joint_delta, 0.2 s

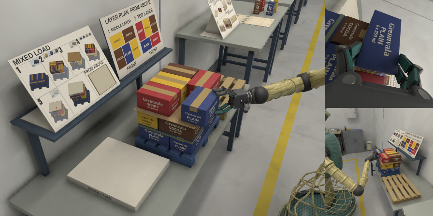R joints 47 18 105 114 -13 30 -29, 642 310 300, 53 85 1, -1 -1 100, 92. Torso joints 607. Base. Camera 65 1311 1040, 55 -61 -56, -74 -67 0

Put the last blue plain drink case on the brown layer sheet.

R463496522493454473509476 B500500500
